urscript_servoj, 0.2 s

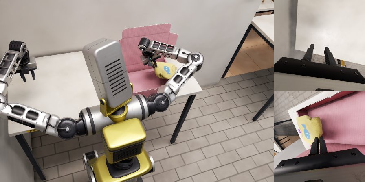R joints 131 63 -124 115 -89 107 -132, 378 -376 153, -3 -44 -90, 6 89 -44, 5. L joints 128 59 -111 91 -71 102 -150, 439 342 211, 0 0 -100, -1 -100 0, 36. Torso joints 305. Base. Camera -536 227 1196, 56 -31 -77, -38 -92 9
servoj([2.2943, 1.0913, -2.1570, 2.0026, -1.5576, 1.8600, -2.3022]) # right
rq_move(243) # right
servoj([2.2306, 1.0329, -1.9402, 1.5940, -1.2388, 1.7733, -2.6221]) # left
rq_move(172) # left
set_torso([0.305])
set_base([0.000, 0.000, 0.0000])

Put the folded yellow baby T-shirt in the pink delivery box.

servoj([2.2449, 1.0294, -2.1467, 2.0247, -1.5444, 1.8286, -2.2137]) # right
rq_move(240) # right
set_base([0.000, 0.000, 0.0001])
